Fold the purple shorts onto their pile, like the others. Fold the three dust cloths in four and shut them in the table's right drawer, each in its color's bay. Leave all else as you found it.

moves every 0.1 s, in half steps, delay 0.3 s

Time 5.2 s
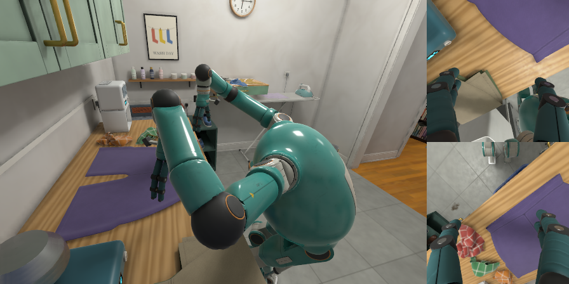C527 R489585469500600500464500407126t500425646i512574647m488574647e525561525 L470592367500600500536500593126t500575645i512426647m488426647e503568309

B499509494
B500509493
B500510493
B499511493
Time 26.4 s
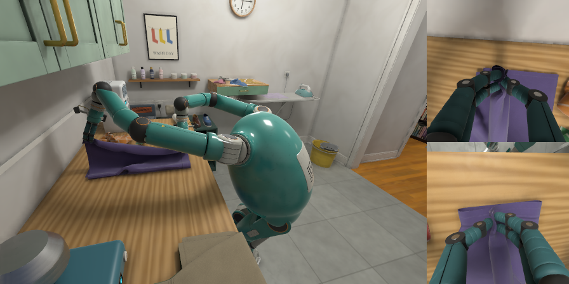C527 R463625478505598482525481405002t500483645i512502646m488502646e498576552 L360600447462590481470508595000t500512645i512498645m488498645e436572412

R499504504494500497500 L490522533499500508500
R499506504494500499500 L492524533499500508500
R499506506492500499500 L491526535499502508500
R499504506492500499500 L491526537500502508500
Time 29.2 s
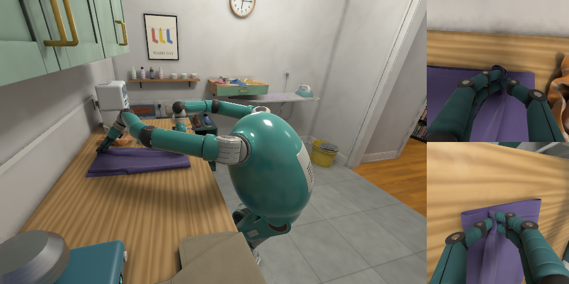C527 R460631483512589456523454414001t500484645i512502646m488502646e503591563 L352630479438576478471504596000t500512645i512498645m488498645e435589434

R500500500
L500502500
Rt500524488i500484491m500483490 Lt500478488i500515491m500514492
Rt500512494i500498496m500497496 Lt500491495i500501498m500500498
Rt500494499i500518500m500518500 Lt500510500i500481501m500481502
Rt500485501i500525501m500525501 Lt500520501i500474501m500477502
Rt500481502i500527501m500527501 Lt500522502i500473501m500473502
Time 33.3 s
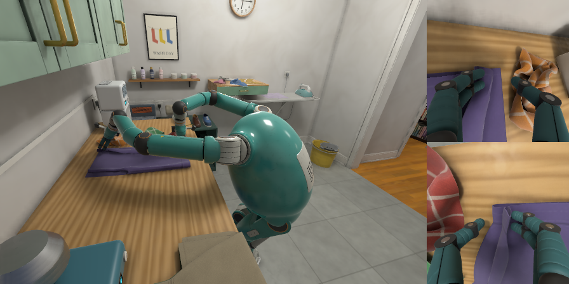C527 R456630493497599512525512404046t500468645i512531647m488530647e498573549 L349628492440577524497468595046t500532645i512469646m488469647e434592423

R499490504 L502476500
R502482500500500498500 L504472501
R500472498496500497500 L504468501
R501464496494500499500 L506466499
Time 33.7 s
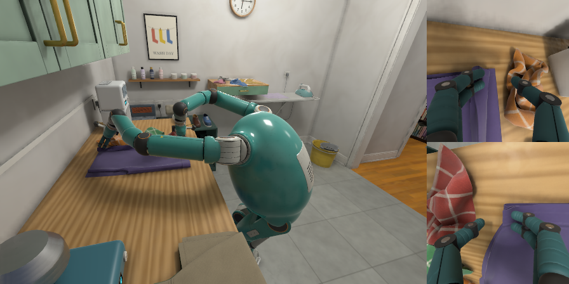C527 R455629497494597523525524406046t500468645i512531647m488530647e498570547 L349625493441576529499464593046t500532645i512469646m488469647e434591423

R501460496 L506466499
R501458496496500499500 L506466499
R503460493496500499500 L506468499
R503462493496500499500 L506470499
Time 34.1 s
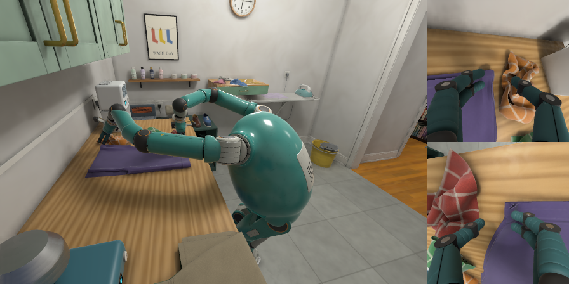C527 R456624496495598521525522406046t500468645i512531647m488530647e499568547 L350619493441576528499464593046t500532645i512469646m488469647e434588423

R501464492e505478493 L506470501
R501468494498500500500e505478493 L506474499
R501472494498500500500 L504478499
R501484496 L502488500
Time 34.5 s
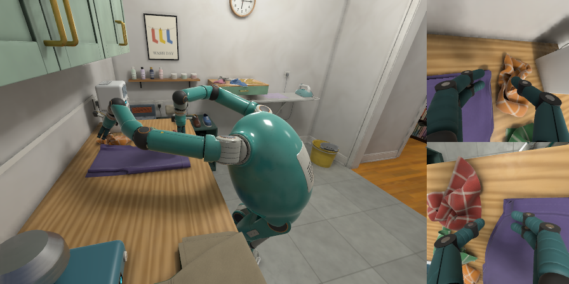C527 R456614495495598518525519405046t500468645i512531647m488530647e500562546 L351610493441576528499464593046t500532645i512469646m488469647e434584422

hold
hold
R500500500 L500500500
hold
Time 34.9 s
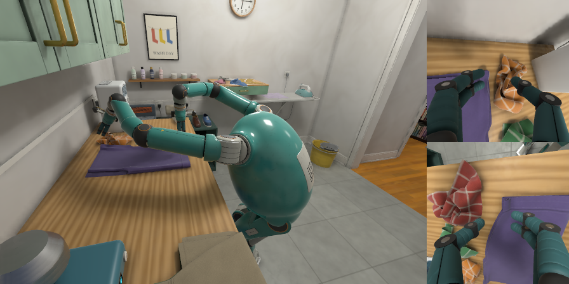C527 R456609494495598517525517405046t500468645i512531647m488530647e501560546 L352607493441576528499464593046t500532645i512469646m488469647e434582422

B500498506
B499493516
B499488528
B499483539
B499479549
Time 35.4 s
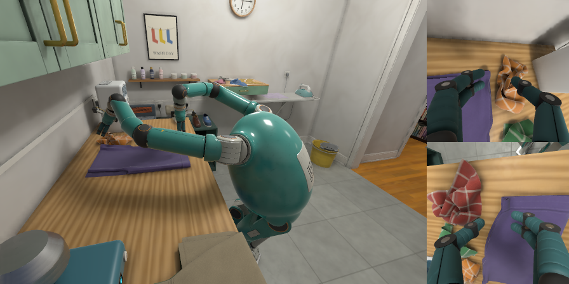C527 R456609493495598517526518405046t500468645i512531647m488530647e500560545 L352607491441576528498464593046t500532645i512469646m488469647e435582422

B499475557
B499472565
B499470570
B499469574
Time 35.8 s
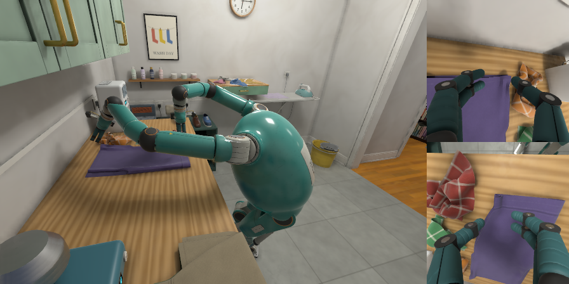C527 R457609486493598516538518409046t500468645i512531647m488530647e494560544 L353607470438576520486464592046t500532645i512469646m488469647e443582414

B499468576
B499468576
B499468574
B500469571
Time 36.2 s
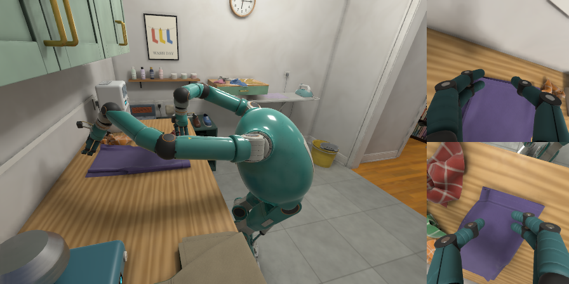C527 R460609472489598514560518422046t500468645i512531647m488530647e481560537 L363607432435576504464464586046t500532645i512469646m488469647e466582398

B500472567
B499475560
B499478551
B499482542
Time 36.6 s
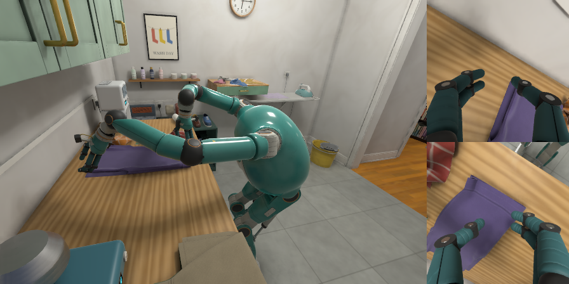C527 R464609463487598512574518435046t500468645i512531647m488530647e473560531 L378607404435576491448464577046t500532645i512469646m488469647e483582392

B499487532
R498500498500500498500 B499491521
R500500498 B500496510
hold
